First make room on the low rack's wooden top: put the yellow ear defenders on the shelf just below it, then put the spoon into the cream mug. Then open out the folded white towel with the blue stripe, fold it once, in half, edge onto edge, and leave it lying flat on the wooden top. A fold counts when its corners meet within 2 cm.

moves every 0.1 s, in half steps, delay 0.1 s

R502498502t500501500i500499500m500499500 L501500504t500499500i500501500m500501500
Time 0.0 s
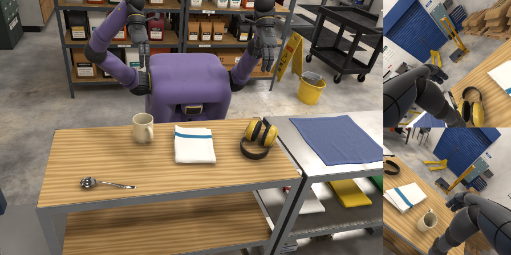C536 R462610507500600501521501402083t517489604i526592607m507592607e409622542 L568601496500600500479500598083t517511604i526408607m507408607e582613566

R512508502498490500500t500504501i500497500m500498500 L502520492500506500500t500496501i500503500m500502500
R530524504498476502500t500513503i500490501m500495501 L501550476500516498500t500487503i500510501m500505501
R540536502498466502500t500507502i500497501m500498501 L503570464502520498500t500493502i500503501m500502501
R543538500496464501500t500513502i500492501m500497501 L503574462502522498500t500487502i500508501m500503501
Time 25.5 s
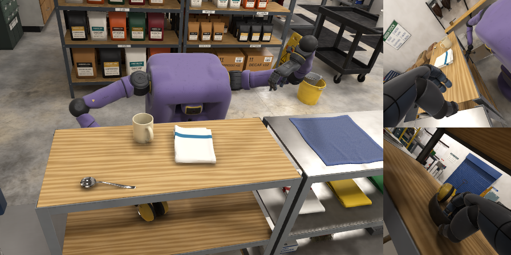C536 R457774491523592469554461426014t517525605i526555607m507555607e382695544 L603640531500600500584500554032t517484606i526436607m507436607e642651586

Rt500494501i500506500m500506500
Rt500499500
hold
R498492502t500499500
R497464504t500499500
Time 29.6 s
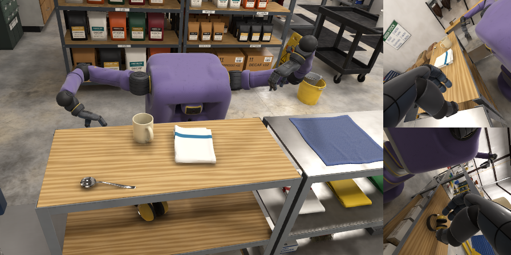C536 R407706521522593469597482514031t517517605i526563607m507563607e371675598 L603640531500600500584500554032t517484606i526436607m507436607e642651586

R542398486525496499500
R539400477525498499500
R538402465527498499500
R531414455524504501500
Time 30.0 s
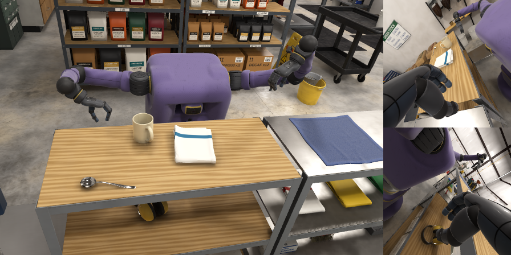C536 R416684517523597488597479513031t517517605i526563607m507563607e370673578 L603640531500600500584500554032t517484606i526436607m507436607e642651586

R523432454516516501500
R515446454510526500500
R509456453506532501500
R506464448504536503500
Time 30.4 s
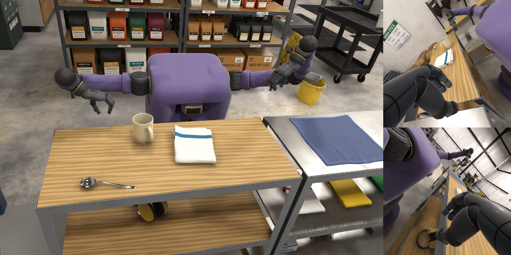C536 R421670506522598497598478497031t517517605i526563607m507563607e373673562 L603640531500600500584500554032t517484606i526436607m507436607e642651586

R505468442502538502500
R502470437502538502500
R501474435502536502500
R499476433502536502500e520488451
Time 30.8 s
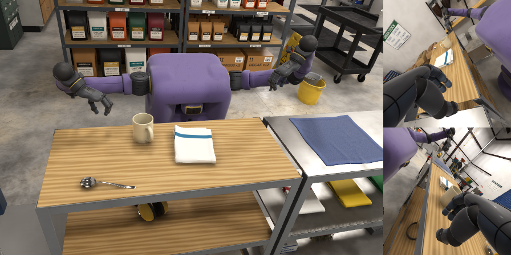C536 R421665495519598494594480472031t517517605i526563607m507563607e375672554 L603640531500600500584500554032t517484606i526436607m507436607e642651586

R497476432502536502500e523488454
R497476432502536502500e526484452
R499478433504536503500
R499476433502538502500
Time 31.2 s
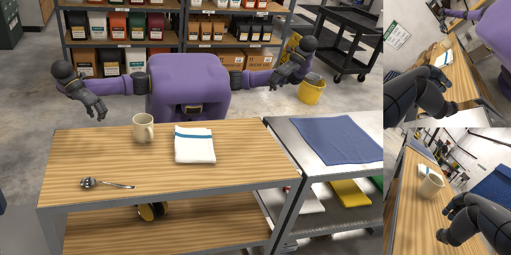C536 R421659477515599492581483444031t517517605i526563607m507563607e382669542 L603640531500600500584500554032t517484606i526436607m507436607e642651586

R499476433501536504500
R501478435501536504500
R507482436502536502500
R510488439502536502500
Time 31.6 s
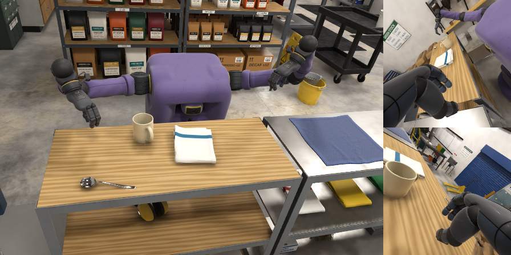C536 R421655461510599491563487423031t517517605i526563607m507563607e389664532 L603641531500600500584500554032t517484606i526436607m507436607e642651586

R514492442502536502500
R520496439501536504500t500501500
R530502432501534504500e551478459
R545514427499532506500t500502500i500498499m500498499e555482460
